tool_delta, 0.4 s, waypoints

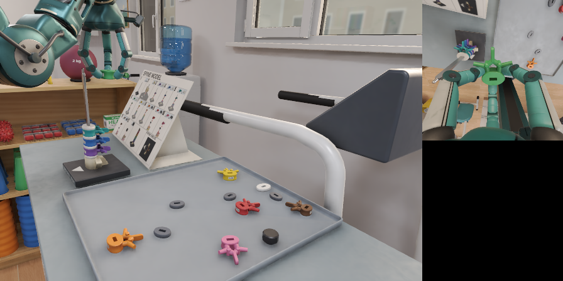R -244 68 703, 0 100 0, 24 0 -97, 31, tips 0 -25 152, 23 13 153, -18 10 152. Base. Camera 1231, 1 31 95, 100 -4 0

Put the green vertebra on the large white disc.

R457440461500500511485t500506498i492495497m505497498 B500500500
